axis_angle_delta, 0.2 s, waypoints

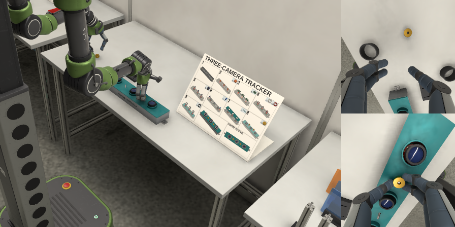R 470 -104 62, -1 0 -100, -85 -53 0, 16, tips 0 -17 144, 12 17 145, -12 15 145. L 515 314 103, 0 0 -100, 93 -36 0, 43, tips 0 31 145, 12 -30 146, -12 -30 147. Base. Camera -489 -1139 1123, 58 51 -63, 71 -70 8

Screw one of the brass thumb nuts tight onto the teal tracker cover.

right position: 0.1 0.0 0.0; rotation: -0.05 -0.65 0.76 0.6; gripper: 0.1; thumb: 0.0 1.2 -0.5; index: 0.0 -1.0 -0.3; middle: 0.0 -0.8 -0.3
left position: 0.0 0.0 0.0; rotation: -0.02 1.00 0.03 0.1; gripper: 4.3; thumb: 0.0 0.0 0.0; index: 0.0 0.0 0.0; middle: 0.0 0.0 0.0
base: 0.0 0.0 0.0
